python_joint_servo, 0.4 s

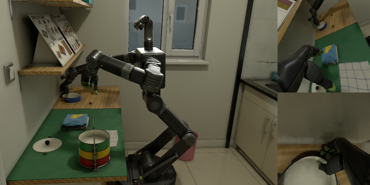R joints 76 37 -88 53 55 -58 67, 653 -374 32, -6 8 -99, 78 -61 -10, 22, tips 15 29 124, 21 65 125, 4 66 125, -13 66 122, -27 68 109. L joints 99 82 -79 107 121 -79 -43, 383 334 295, 0 0 -100, -35 94 0, 96, tips 15 12 123, 21 -106 124, 4 -106 125, -13 -107 122, -28 -104 102. Torso joints 276. Base. Camera 314 1629 700, -14 -94 -31, -99 14 3
right.servo_j([1.332, 0.642, -1.543, 0.924, 0.967, -1.019, 1.168])
right.gripper.move(0.022)
right.move_thumb(0.015, 0.029, 0.124)
right.move_index(0.021, 0.065, 0.125)
right.move_middle(0.004, 0.066, 0.125)
right.move_ring(-0.013, 0.066, 0.122)
right.move_little(-0.027, 0.068, 0.109)
left.servo_j([1.726, 1.431, -1.374, 1.861, 2.118, -1.376, -0.752])
left.gripper.move(0.096)
left.move_thumb(0.015, 0.012, 0.123)
left.move_index(0.021, -0.106, 0.124)
left.move_middle(0.004, -0.106, 0.125)
left.move_ring(-0.013, -0.107, 0.122)
left.move_little(-0.028, -0.104, 0.102)
torso.move(0.276)
base.move(0.000, 0.000, 0.000)

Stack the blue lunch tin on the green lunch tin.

right.gripper.move(0.010)
right.move_thumb(0.015, 0.034, 0.124)
right.move_index(0.021, 0.058, 0.125)
right.move_middle(0.004, 0.058, 0.125)
right.move_ring(-0.013, 0.056, 0.122)
right.move_little(-0.027, 0.059, 0.109)
